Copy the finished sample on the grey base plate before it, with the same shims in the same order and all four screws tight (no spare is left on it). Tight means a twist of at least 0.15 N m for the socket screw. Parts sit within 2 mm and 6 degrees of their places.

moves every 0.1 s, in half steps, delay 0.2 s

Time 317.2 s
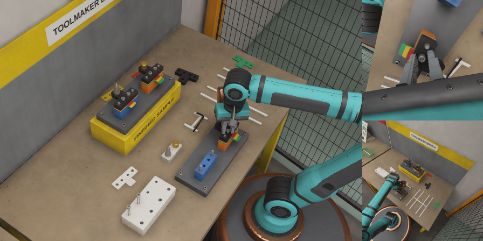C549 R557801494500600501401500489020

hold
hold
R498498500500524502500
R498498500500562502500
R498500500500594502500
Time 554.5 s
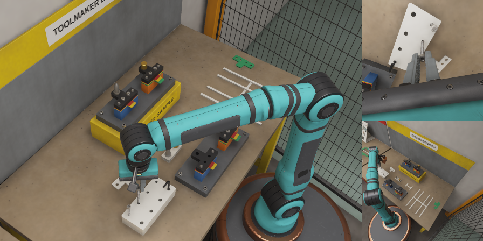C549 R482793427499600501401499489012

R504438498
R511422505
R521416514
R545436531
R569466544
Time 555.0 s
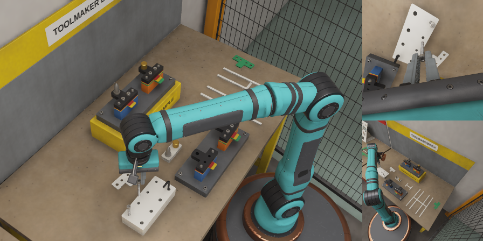C549 R483782427499600501401499489012

R585488552
R590494554
R590496556
R592496559
R592494557
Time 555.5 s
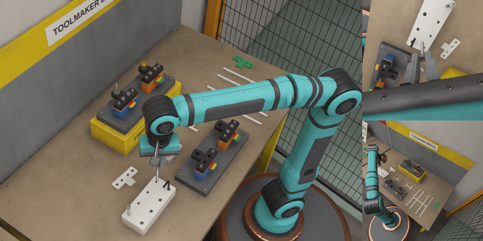C549 R498775437499600501401499489012

R592494555
R588494554
R586498556
R585498554
R581498551
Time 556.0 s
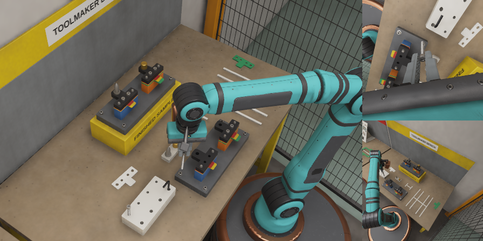C549 R518775449499600500401499489012

R572496544
R560500539
R543508527
R526520517
R511522505
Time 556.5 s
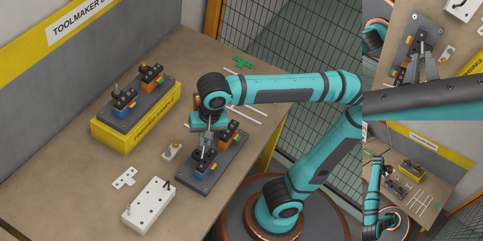C549 R533775460499600500401499489012

R504518500
hold
R502502500
hold
hold
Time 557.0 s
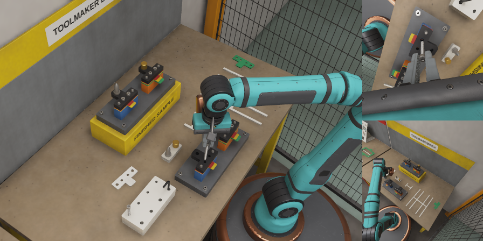C549 R535779461499600501401500489012

hold
hold
R502498498
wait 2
R500502496
R501506494
R501508494
R503506494
hold
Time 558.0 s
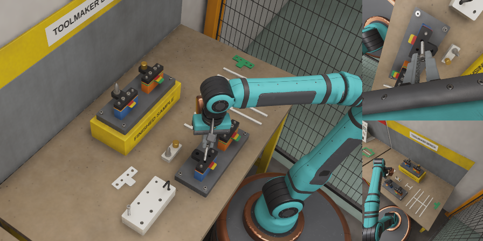C549 R535780461499600501401499489012

hold
R502500498
hold
hold
hold
R502500500
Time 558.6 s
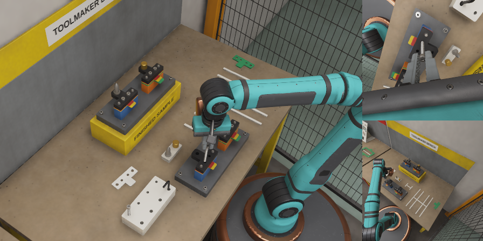C549 R535781460499600501401499489012

R504502500
R504506500
R502510500
R502512500
R500512498
R502510498
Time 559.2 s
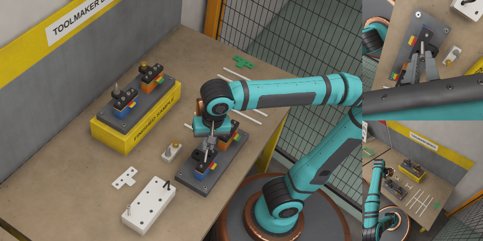C549 R536782460499600501401499489012

R502510498
R504510498
R504510498
R504512498
R502512498
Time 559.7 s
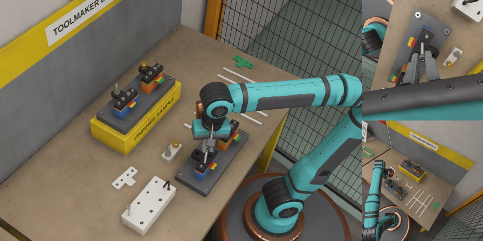C549 R536785460499600501401499489012

R502512500
R500510500
R502510500
R502510498
R502510498
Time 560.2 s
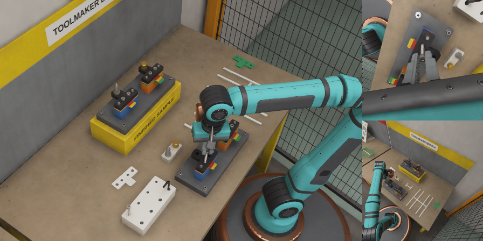C549 R536788460499600501401499489012

R500510500
R500510500
R500510500
R502512500
R502512500
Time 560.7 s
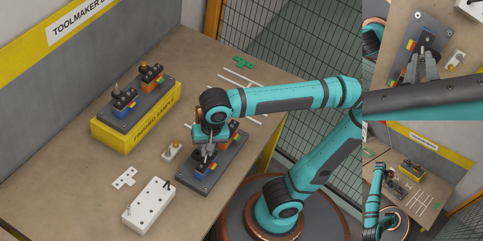C549 R536791460499600501401500489012

R502512500
R502512498
R502512498
R502510498
R502510498
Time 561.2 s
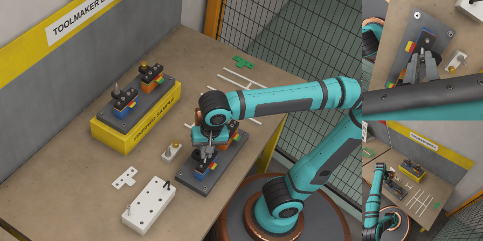C549 R536794460499600501401499489012

R502510498
R502510498
R502510498
R502510500
R502510500
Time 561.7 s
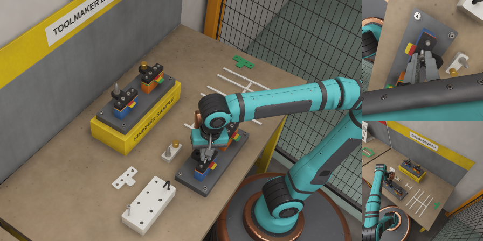C549 R536797460499600501401499489012

R502510502
R502510502
R502510502
R502510500
R502510500
